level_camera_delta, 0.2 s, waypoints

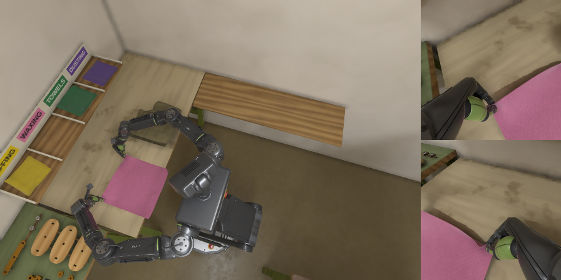R -545 1389 524, 21 81 -55, -91 37 18, 0, tips 13 43 124, 17 52 126, 6 45 63, -10 43 56, -22 42 51. L -631 1389 254, 44 89 12, 85 -37 -37, 0, tips 14 -40 125, 17 -50 125, 6 -45 62, -10 -43 56, -22 -42 51. Base. Camera 1429, 0 91 41, 100 0 0

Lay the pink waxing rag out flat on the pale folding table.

R489507503500501498500t503510496i502490496 L489506503499500498501t502488496i502512495m500500500r500500500l500500500 B501500500
